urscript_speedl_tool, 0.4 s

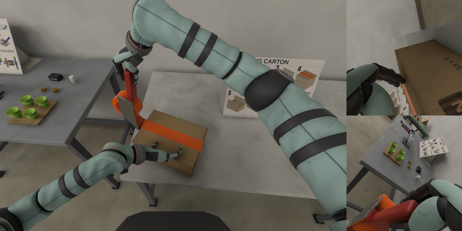R -135 281 379, 2 100 3, -91 1 41, 17, tips 13 22 104, 18 51 106, 4 52 106. L -22 506 265, 36 56 75, -92 7 39, 81, tips 11 7 102, 18 -84 105, 3 -90 105. Base. Head 0 45. Camera 620, 0 77 64, 100 0 0

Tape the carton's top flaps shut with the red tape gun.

speedl(in_tool([0.000, -0.060, -0.026, -0.32, 0.01, 0.01]), a=5) # right
rq_move(249) # right
set_thumb([0.000, 0.000, 0.000]) # right
set_index([0.000, 0.000, 0.000]) # right
set_middle([0.000, 0.000, 0.000]) # right
speedl(in_tool([0.000, -0.001, 0.000, 0.00, 0.00, 0.00]), a=5) # left
rq_move(46) # left
set_thumb([0.000, 0.000, 0.000]) # left
set_index([0.000, 0.000, 0.000]) # left
set_middle([0.000, 0.000, 0.000]) # left
set_base([0.000, 0.000, 0.000])
set_head([0.00, 0.00])
